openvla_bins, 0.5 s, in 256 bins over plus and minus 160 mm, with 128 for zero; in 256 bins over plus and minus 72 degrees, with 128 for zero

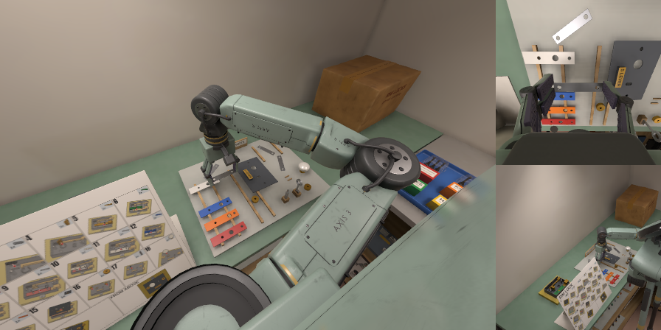R -83 28 591, 1 68 74, 86 -37 34, 82. Base. Head -30 48. Camera 544, 0 -67 -74

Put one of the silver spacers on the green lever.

46 112 134 128 128 128 165 128 128 128 128 128
